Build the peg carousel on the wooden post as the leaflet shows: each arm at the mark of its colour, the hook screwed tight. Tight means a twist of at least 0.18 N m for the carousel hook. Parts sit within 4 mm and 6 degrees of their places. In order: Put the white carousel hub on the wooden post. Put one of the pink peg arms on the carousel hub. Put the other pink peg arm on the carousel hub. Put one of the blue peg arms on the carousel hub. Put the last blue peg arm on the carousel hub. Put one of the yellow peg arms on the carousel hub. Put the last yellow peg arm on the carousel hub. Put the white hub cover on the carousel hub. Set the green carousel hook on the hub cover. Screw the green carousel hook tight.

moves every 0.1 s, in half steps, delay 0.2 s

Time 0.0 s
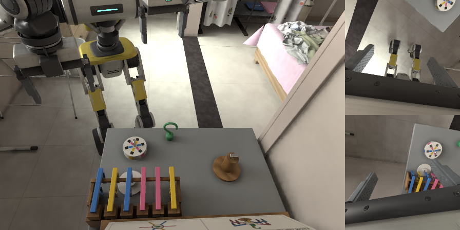C549 R444589340500600500591500540110e384565366 L502577394500600500409500459110e548552441

hold
L501506502
R497502502500502500500 L502516506e507498510
R496506505500504500500e488492503 L504536514500498500500
R493510507500506500500e482490505 L507554522500496500500
R488512510500508500500e479490504 L510570527500496500500
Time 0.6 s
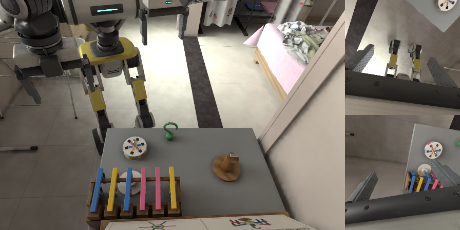C549 R444590341500600500592500540110e384565366 L502580395500600500409500459110e549552441

R484516515500510500500e473490506 L513580527500496500500
R483518518500512500500e463492510 L512586528500496500500
R479524519500514500500e463492510 L511590531500496500500
R477526520500516500500e462494511 L509590532500496500500
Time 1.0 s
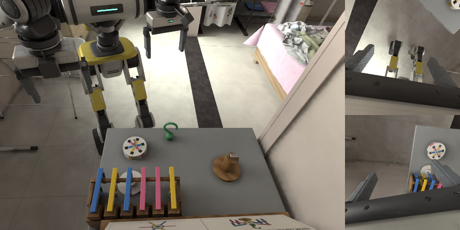C549 R441593343500600500594500534110e379563367 L504596400500600500410500456110e555558446

R474526522500518500500e461490514 L509588532501494502500
R475528524502518499500e461496514 L509586532501494502500
R476528525502518499500 L509586532500496500500
R476528525500516500500 L508586533500496500500
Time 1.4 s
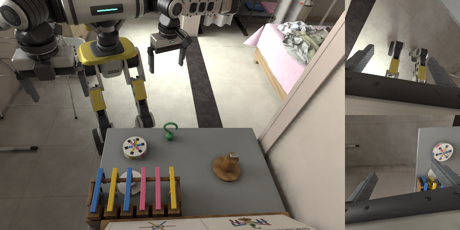C549 R436598348500600500598500522110e371562369 L506615407500600500412500453110e561568452

R475528524500516500500 L510588534500496500500
R474526522500518500500 L512586536500496500500
R474526522501518502500 L510586534500496500500
R475528524501518502500 L509584532500494500500e506534527
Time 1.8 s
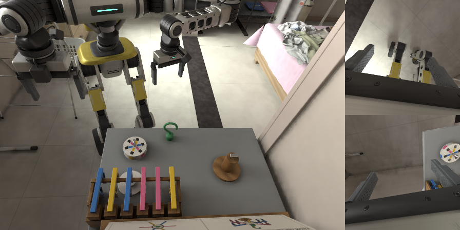C549 R431604353500600500600500509110e363564372 L508634414500600500413500450110e564577459

R475530524500518500500 L509584532e505528526
R474528522500516500500 L509584535500496500500
R473528520500516500500 L507584536500496500500
R476526521502518499500 L507582536500494500500
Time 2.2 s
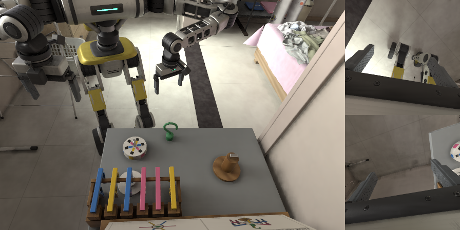C549 R426610358500600500600500497110e357566374 L510650420500600500415500448110e566585465

R475528524502518499500 L510584534
R473530525500518500500 L512584533500496500500
R475530524500518500500 L512584533500496500500
R475528524500518500500 L512584533499494498500
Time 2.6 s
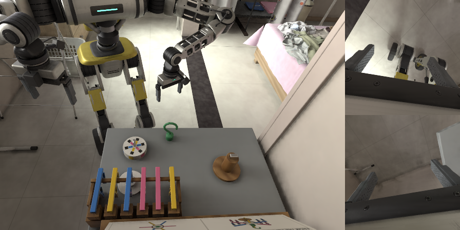C549 R420617363500600500598500483110e350570377 L512671429500600500417500445110e566592471

R475528524501516502500 L510586534
R475526524500516500500 L510586534500496500500
R475526524500516500500 L509586532500494500500
R476524521500516500500 L509586532e489532502
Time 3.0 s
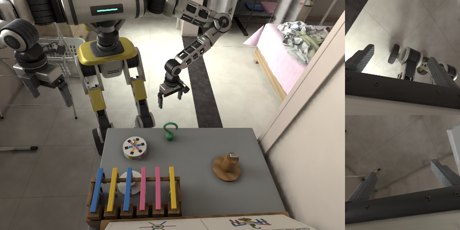C549 R414623368500600500595500470110e344573382 L515689436500600500419500442110e565600475

R481522518500514500500 L508586533500496500500e488532501
R486516514500510500500 L508580531498496501500e487532502
R488512510501508502500 L504574528498496501500
R490510507501506502500 L503558522500496500500
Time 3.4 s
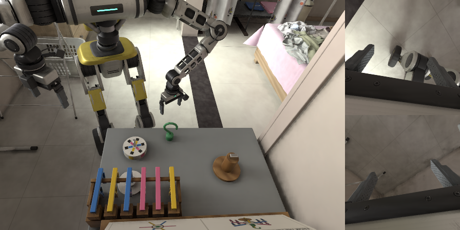C549 R410628372500600500591500460110e339575386 L517708443500600500421500439110e563607475

R493508504500504500500 L503538515
R497504502 L503518508
L499506503
R500500500
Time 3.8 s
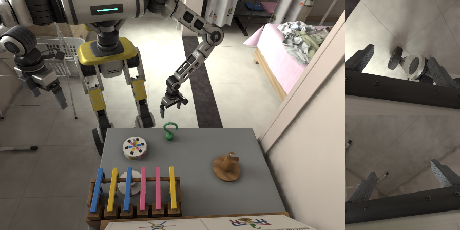C549 R408630374500600500590500456110e337576388 L517719447500600500422500437110e560613476

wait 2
R500494500 L500496500
R500482500e500486500 L500484500e502484499
R500468500e500470500 L502468499e502468499
R500454500e500460500 L502454499e501456502
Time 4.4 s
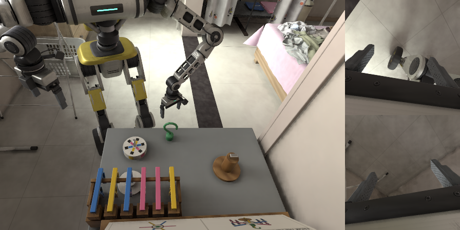C549 R408629374500600500590500456110e337576388 L517719448500600500422500437110e560613476

R500448500e500456500 L500448500e502452503
R500454500e500456500 L498454501e501454502
R500458500e500456500 L500458500e500458500
R500460500e500458500 L500458500e500458500
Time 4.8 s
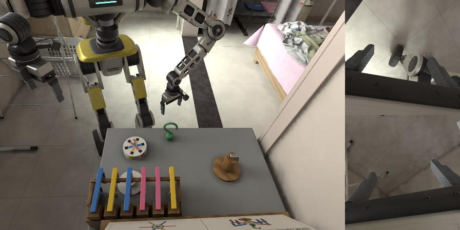C549 R408620374500600500590500456110e337568388 L517710447500600500422500437110e561605476

R500460500e500458500 L500458500e500458500
R500458500e500458500 L500458500e500458500
R500460500e500458500 L500462500e499460498
R500470500e500460500 L500470500e497464495
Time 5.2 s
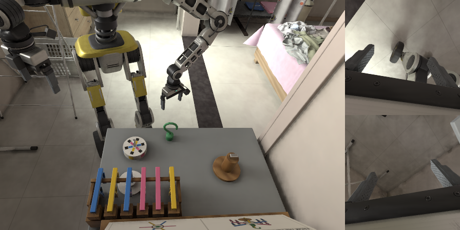C549 R408612374500600500590500456110e337559388 L517702447500600500422500437110e561596476

R500484500e500474500 L500486500e495480496
R500496500
L500500500
hold
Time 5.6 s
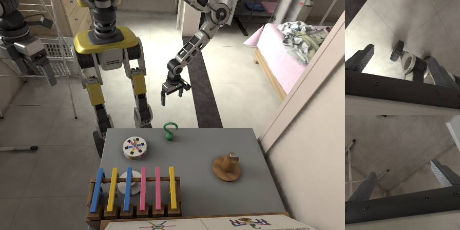C549 R408605374500600500590500456110e337551388 L517694448500600500422500437110e560589476

hold
hold
B500500504
B500500512
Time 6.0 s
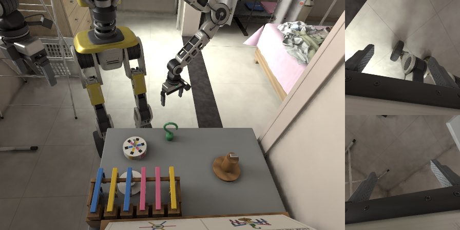C549 R408605374500600500590500456110e337551388 L517694448500600500422500437110e560589476

B500500523
B500500533
L501500502 B500500542
R502500499 B500500551
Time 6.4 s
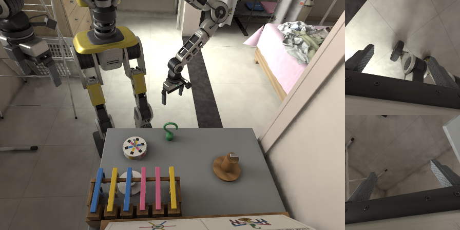C549 R412605373500600500592500460110e340551385 L518694451500600500425500434110e560589480

B500500559
B500500565
B500500571
R501500502 B500500576
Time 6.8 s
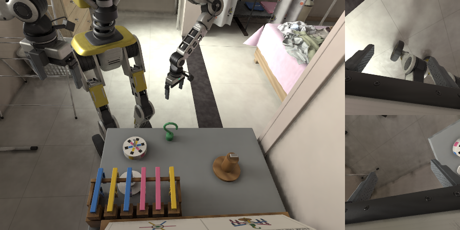C549 R429605370500600500597500475110e354551371 L521694465500600500437500423110e557589498

B500500579
L500500500500498500500 B500500580
B500500581
B500500581
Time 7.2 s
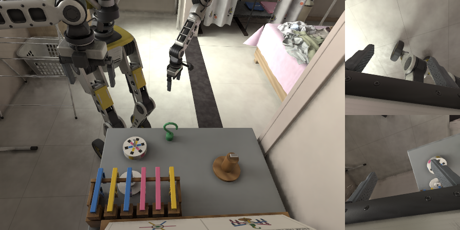C549 R450605370500600500600500495110e379551355 L521694481500600500453500412110e549589524

B500500578
B500500574
B500500570
B500500564
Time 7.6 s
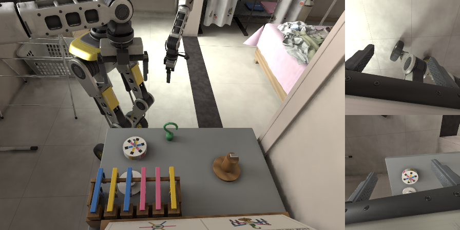C549 R476605377500600500598500522110e409551344 L515694503500600500479500402110e533589549

B500500557
B500500548
R499500498 B500500539
B500500530
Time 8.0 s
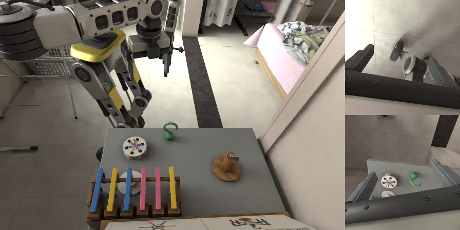C549 R492605385500600500593500538110e434551341 L509694515500600500496500400110e516589566

L500500500500502500500 B500500520
B500500510
R499500498 L502498499 B505500503
B517500500
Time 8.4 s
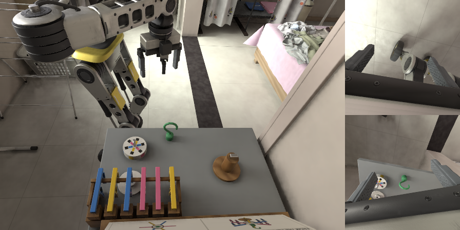C549 R500605390500600500588500547110e446551341 L504694522500600500505500400110e507589573

R502500499 L502500499 B533500500
B546500500
B555500501
B558500501
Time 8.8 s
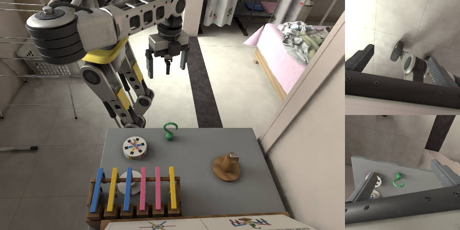C549 R509604388500600500588500547110e453551340 L514694520500600500505500400110e513588572

B556500501
B550500500
B540500500
B526500500
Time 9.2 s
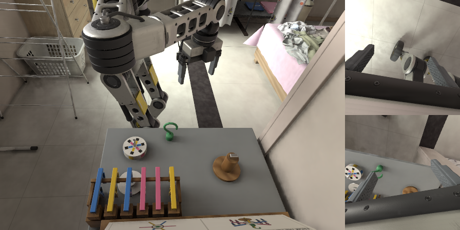C549 R533605383500600500588500547110e477551335 L537694515500600500505500400110e537588567

B510500500
B502500495
B503500486
B509500475
